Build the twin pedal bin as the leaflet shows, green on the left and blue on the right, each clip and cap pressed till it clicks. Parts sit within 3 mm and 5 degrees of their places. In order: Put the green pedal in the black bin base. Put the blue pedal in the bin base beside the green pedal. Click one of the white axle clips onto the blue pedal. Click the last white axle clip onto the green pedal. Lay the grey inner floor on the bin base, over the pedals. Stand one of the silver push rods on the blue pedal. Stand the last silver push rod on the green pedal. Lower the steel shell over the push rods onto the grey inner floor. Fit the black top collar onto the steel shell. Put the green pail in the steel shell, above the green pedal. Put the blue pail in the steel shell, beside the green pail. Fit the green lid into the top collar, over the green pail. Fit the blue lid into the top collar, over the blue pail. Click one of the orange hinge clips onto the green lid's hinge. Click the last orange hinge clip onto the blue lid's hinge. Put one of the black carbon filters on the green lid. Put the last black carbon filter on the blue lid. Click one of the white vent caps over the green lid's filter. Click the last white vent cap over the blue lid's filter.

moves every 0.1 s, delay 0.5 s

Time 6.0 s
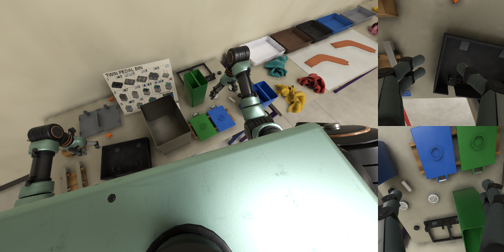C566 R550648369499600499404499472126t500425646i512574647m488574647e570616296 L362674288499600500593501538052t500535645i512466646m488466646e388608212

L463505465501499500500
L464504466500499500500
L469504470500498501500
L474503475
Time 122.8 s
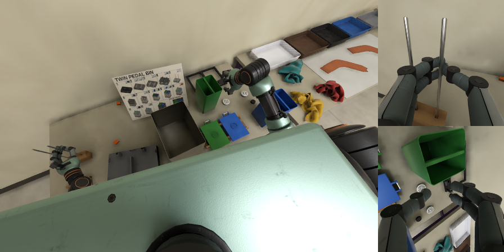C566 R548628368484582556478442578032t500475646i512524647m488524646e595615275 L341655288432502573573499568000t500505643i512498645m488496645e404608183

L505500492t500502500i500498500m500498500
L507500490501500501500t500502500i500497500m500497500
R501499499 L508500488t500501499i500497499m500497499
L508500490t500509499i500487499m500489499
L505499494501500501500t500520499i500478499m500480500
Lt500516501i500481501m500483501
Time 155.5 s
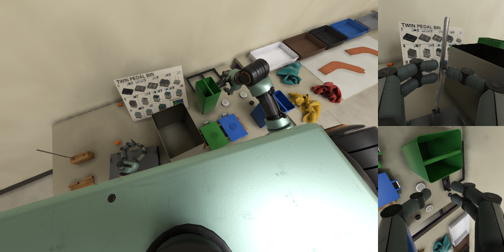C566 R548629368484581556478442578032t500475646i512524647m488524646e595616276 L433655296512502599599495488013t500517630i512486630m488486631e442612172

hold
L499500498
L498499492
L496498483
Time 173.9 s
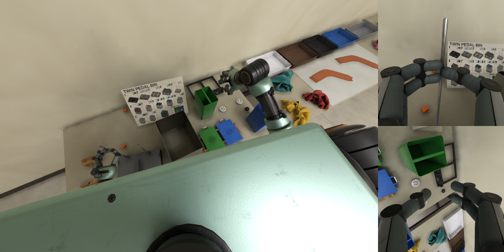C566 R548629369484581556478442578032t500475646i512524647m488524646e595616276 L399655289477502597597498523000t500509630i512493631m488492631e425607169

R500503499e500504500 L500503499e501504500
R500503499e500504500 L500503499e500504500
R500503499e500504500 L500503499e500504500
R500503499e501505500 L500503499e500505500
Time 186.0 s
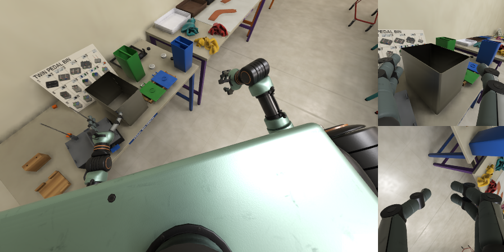C566 R548629368484581556478442578032t500475646i512524647m488524646e594616276 L396639327483504598598497518120t500567647i512429647m488430647e422620191

L497491509
L495487514500499500500
L492479524500498499500
L489471532499497499500
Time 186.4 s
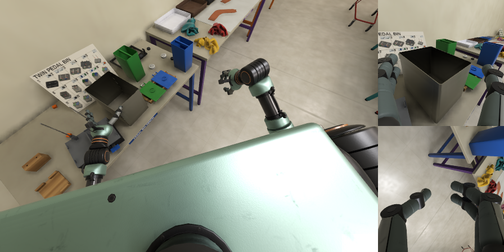C566 R548629368484581556478442578032t500475646i512524647m488524646e595616276 L395635333482504598598496519126t500578644i512423645m488423645e421623198

L489468533499496498500
L489466531499495498500
L489463528499495498500
L487462526499494497500
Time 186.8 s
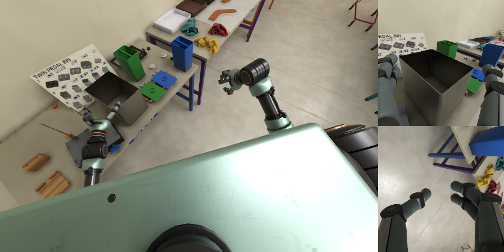C566 R548629368484581556478442578032t500475646i512524647m488524646e595616276 L392629340480505598598496520126t500578644i512423645m488423645e420624204

L485464526498493496500
L482470528496492494500
L479477531494490492500
L479487530492489491500
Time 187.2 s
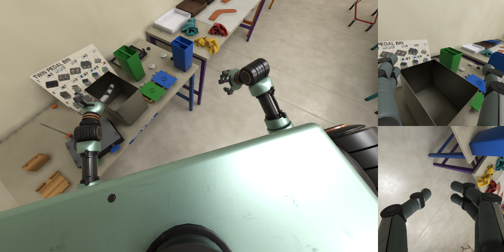C566 R548629368484581556478442578032t500475646i512524647m488524646e595616275 L388618352475507597596494526126t500578644i512423645m488423645e419626215

L480494528491489490500
L482500524490490490500
L485504520489491490500
L488506518488491490500
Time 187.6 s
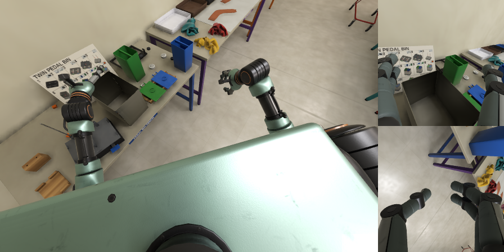C566 R548629368484581556478442578032t500475646i512524647m488524646e595615275 L380604365464515592592487538126t500578644i512423645m488423645e418623238

L492509516488492490500
L496510514488492490500
L499511512488492490500
L501511509487492491500
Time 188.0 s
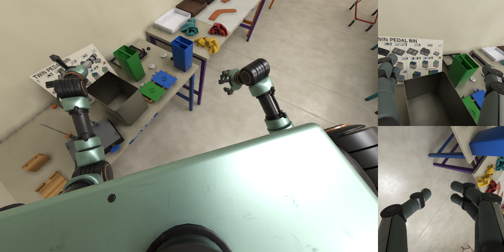C566 R548629368484581556478442578032t500475646i512524647m488524646e595615275 L372604375456530584584482551126t500578644i512423645m488423645e418619252

L503510507487493491500
L506508505487493491500
L508507503486493492500
L511506501485494492500
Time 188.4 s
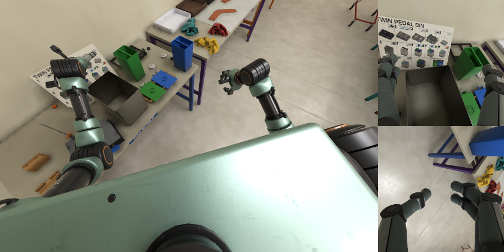C566 R548629368484581556478442578032t500475646i512524647m488524646e595615275 L369608382452550572575480564126t500578644i512423645m488423645e419611267

L513504499485494493500
L514502496486494494500
L513500495488495495500
L511499494490496496500
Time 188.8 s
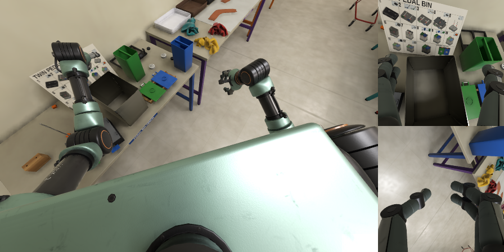C566 R548629368484581556478442578032t500475646i512524647m488524646e595615275 L371613385453568556565484574126t500578644i512423645m488423645e420601278

L509498495493497498500
L506498496496499499500
hold
hold
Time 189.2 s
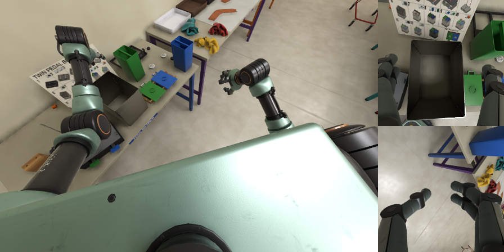C566 R548629368484581556478442578032t500475646i512524647m488524646e595615275 L376616384456582536557495582126t500578644i512423645m488423645e422590287

hold
hold
hold
L499499497
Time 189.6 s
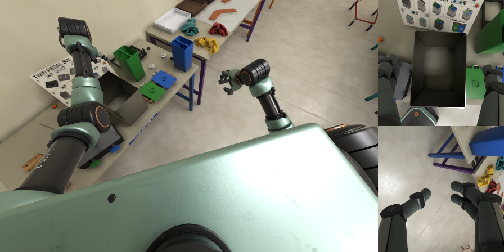C566 R548629368484581556478442578032t500475646i512524647m488524646e595615275 L379616382458586527555500584126t500578644i512423645m488423645e424585291

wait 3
R500500499 L499500498
R500503499e498506501 L500504498e499501501
R500509498e498511501 L500509498e499507502
R500515498e498517501 L500514499e499513502
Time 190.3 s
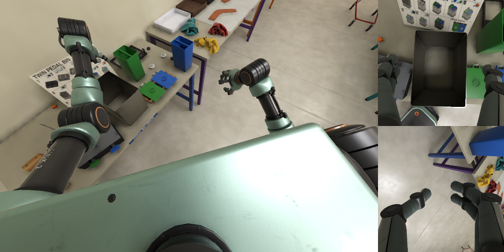C566 R548629368484581556478442578032t500475646i512524647m488524646e595615275 L379616382458586527555500584126t500578644i512423645m488423645e424585290

R500519499e498521501 L500519499e499517502
R500524499e497524500 L500524499e500520501
R500526499e496525498 L500527498e500521500
R500522499e497523500 L500522498e499519501
R500519498e498522501 L500520498e499518501
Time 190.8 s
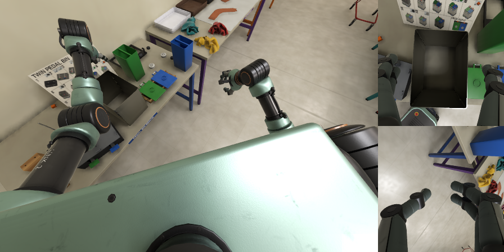C566 R548629368484581556478442578032t500475646i512524647m488524646e595615275 L379616382458586527555500584126t500578644i512423645m488423645e424585290

R500519498e498522501 L500518498e499518502
R500520499e497522501 L500520498e499518501
R500520499e497522501 L500520498e499518501
R500518499e498521502 L499519499e499517502
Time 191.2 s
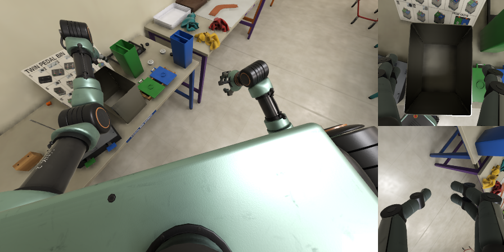C566 R548631368484581556478442578032t500475646i512524647m488524646e595615274 L379618382458586527555501584126t500578644i512423645m488423645e424584290

R500518499e498521502 L499518499e499517502
R500520499e498522501 L500520498e499518501
R500519499e498521501 L500518498e500518501
R500520498e498522501 L500520498e500518501
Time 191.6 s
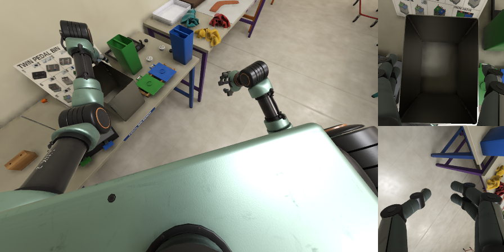C566 R548631368484581556478442578032t500475646i512524647m488524646e594616274 L379618382458586527555500584126t500578644i512423645m488423645e424586290

R500518499e498522502 L500518499e499518502
R500519499e498522502 L500520499e499519502
R500520499e498523501 L500521499e500519501
R500520499e498522501 L500520498e500519501
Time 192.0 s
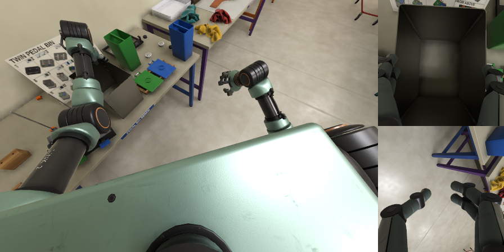C566 R548631368484581556478442578032t500475646i512524647m488524646e594615274 L379618382458586527555500584126t500578644i512423645m488423645e424584290

R500519499e498521501 L500519498e499518501
R500519499e498521501 L500519498e499518501
R500518498e498521501 L500518498e499518501
R500515499e499520503 L500514499e499516502
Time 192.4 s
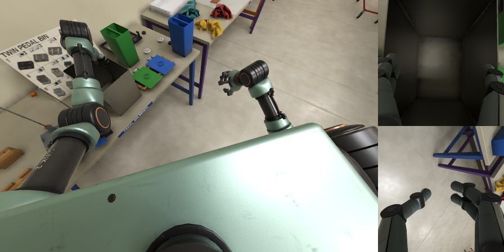C566 R548630368484581556478442578032t500475646i512524647m488524646e594615274 L379618382458586527555500584126t500578644i512423645m488423645e424584290

R500510499e500516505 L500510499e499513502
hold
hold
hold
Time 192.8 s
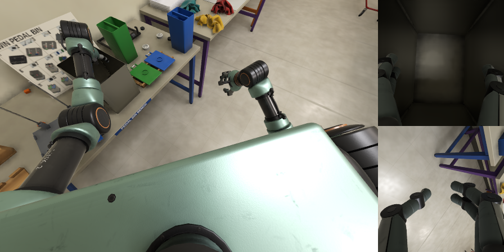C566 R548630368484581556478442578032t500475646i512524647m488524646e594615274 L379618382458586527555500584126t500578644i512423645m488423645e424584290

hold
hold
Lt500503499i500497499m500497499
Lt500511493i500489493m500489493
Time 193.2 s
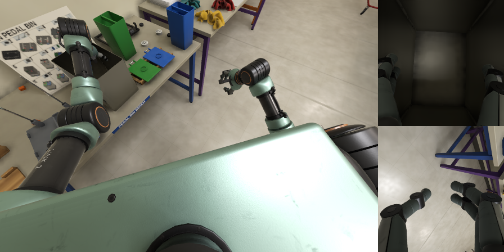C566 R548628368484581556478442578032t500475646i512524647m488524646e595615275 L379616382458586527555500584126t500578644i512423645m488423645e424585290

Lt500514490i500486490m500486490
hold
Lm500493495
Lt500505497i500497498
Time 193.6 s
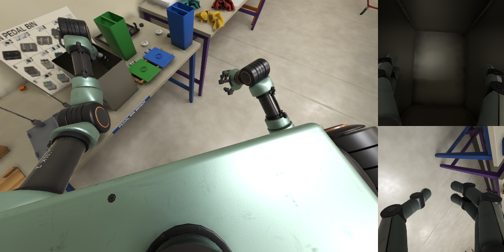C566 R548629368484581556478442578032t500475646i512524647m488524646e595615275 L379616382458586527555500584126t500579644i512423645m488423645e424585290

Lt500505497i500496498
Lt500506496m500496498
Lt500507495i500495497m500495497
hold
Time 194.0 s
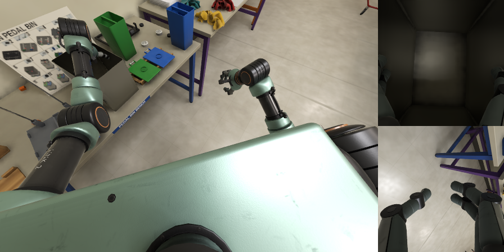C566 R548629368484581556478442578032t500475646i512524647m488524646e595615275 L379616382458586527555500584126t500589636i512411637m488411637e424585291

Lt500509494i500495496m500494496
Lt500509493i500494496
Lt500510493
Lt500511492i500493495m500493495
Li500492495m500492495
Lt500515488i500488492m500488492
Lt500516487i500487491m500486491
Lt500518486i500486491m500486490
Lt500519485i500485490m500485489
Lt500521484i500484489m500484488
Lt500522482i500483487m500483487
Li500482486m500482486
Li500481485m500481485
Lt500522482i500480484m500480484
Li500479483m500479483
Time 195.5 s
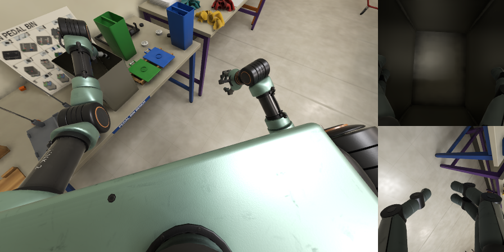C566 R548629368484581556478442578032t500475646i512524647m488524646e595615275 L379616382458586527555500584126t500588635i512410637m488411637e424585290

Li500478482m500478482
Lt500523481i500477480m500477481
Li500477479m500477479
Lt500521485i500479480m500479480
Lt500513492i500491490m500490490
Lt500511494i500493493m500493493
Lt500511494i500494493m500494493
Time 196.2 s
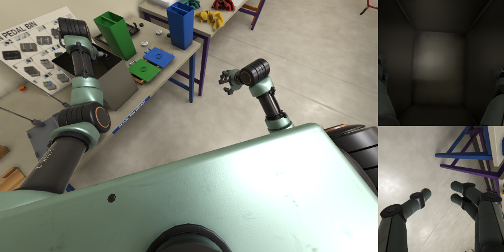C566 R548629368484581556478442578032t500475646i512524647m488524646e595615275 L379616382458586528555500584126t500587636i512409638m488409638e424585290

Lt500506497i500498496m500498496
Lt500501499i500501497m500501497
Li500500498m500500498
Lt500502498i500498498m500498498
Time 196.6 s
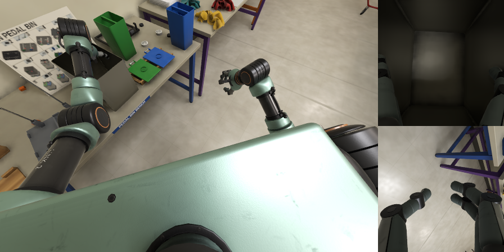C566 R548629368484581556478442578032t500475646i512524647m488524646e595615275 L379616382458586528555500584126t500587637i512410639m488410639e424585290

Lt500509494i500493496m500493496
Lt500511493
Lt500512493i500493496m500493496
L501499499t500513491i500492495m500492495
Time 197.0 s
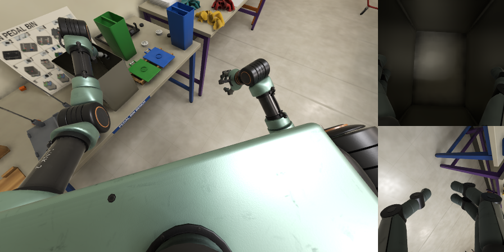C566 R548629368484581556478442578032t500475646i512524647m488524646e595615275 L379616382458586527555500584126t500588636i512411637m488411637e424585291

Lt500514489i500491493m500491493
Lt500516488i500489492m500489492
Lt500517487m500488491
Lt500518486i500487491m500487491
Lt500519485i500486490m500486490
Lt500521483i500485489m500485489
Lt500522482i500485488m500484488
Lt500523481i500484488m500483488
hold
Lt500529472i500475479m500476480
Lt500530471i500473477m500473476
Lt500532469i500472474m500471473
Lt500534467i500471470m500471470
Lt500535465i500469468m500469467
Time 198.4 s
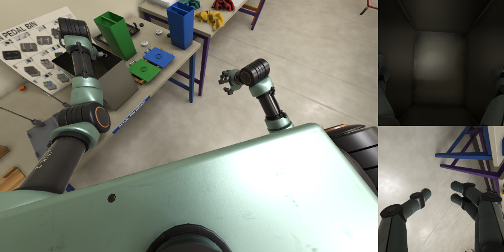C566 R548629368484581556478442578032t500475646i512524647m488524646e595615275 L379616382457586527555501584126t500588635i512410636m488411637e424585291

Lt500536463i500468465m500467464
Lt500537461i500467462m500466461
Lt500538459i500465460m500465459
Lt500539459i500464457m500464457
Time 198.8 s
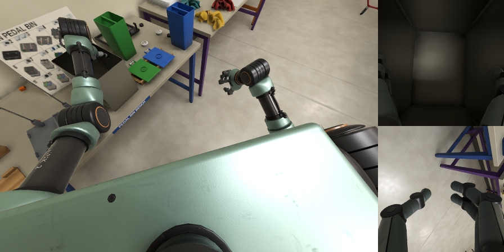C566 R548629368484581556478442578032t500475646i512524647m488524646e595615275 L379616382457586527555500584126t500587636i512409638m488410638e424585291

Lt500539459i500463455
L500499498500500499500t500538459m500464457
Lt500538459
Lt500538459m500464458
Lt500538459
Lt500538459
Lt500538459m500464458
Lt500538459i500462454
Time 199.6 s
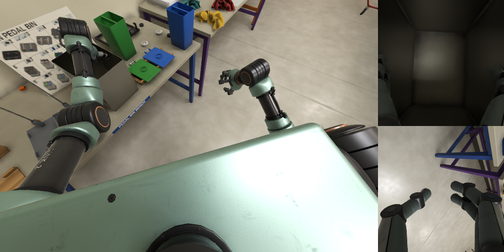C566 R548629368484581556478442578032t500475646i512524647m488524646e595615275 L379616382458586527555501584126t500587635i512410638m488410639e424584291

Lt500538459m500464459
Lt500538459
Lt500538459i500462454
Lt500538459
Lt500538459
Lt500538459i500462454
Lt500538459
Lt500538459
Lt500538459
Lt500538459i500462453
Lt500538459
Lt500538459m500464458
Lt500538459
Lt500538459
Lt500538459i500462453
Lt500538459
Lt500538459
Lt500538459
Lt500538459
Lt500538459i500461452
Lt500538459
Lt500538459
Lt500538459
Lt500538459
Lt500538459
Lt500538459
Lt500538459
Lt500538459i500461451
Lt500538459i500461451
Lt500538459i500461451
Lt500538459i500461451
Lt500538459i500461451
Lt500538459i500461451
Lt500538459i500461451
Lt500538459i500461451
Lt500538459i500461451
Lt500538459i500461451
Lt500538459i500461451
Lt500538459i500461451
Lt500538459i500461451
R500496499 L500496498t500538459i500461451
R500491499e498494501 L500491498t500538459i500461451e499491501
R500487499e498489501 L500486499t500538459i500461451e499486501
R500488498e497490500 L500485499t500538459i500461451e499485501
R501495497 Lt500538459i500461451
Lt500538459i500461451
Lt500538459i500461451
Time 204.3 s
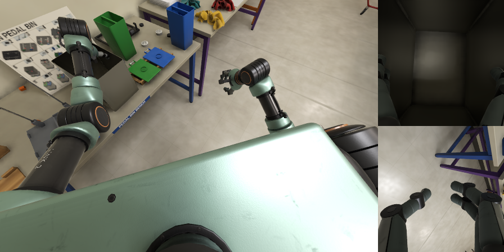C566 R548628368484582556478442578032t500475646i512524647m488524646e595615275 L380617382458587527555501584126t500587635i512410638m488410638e424585290

Lt500538459i500461451
Lt500538459i500461451
Lt500538459i500461451
Lt500538459i500461451
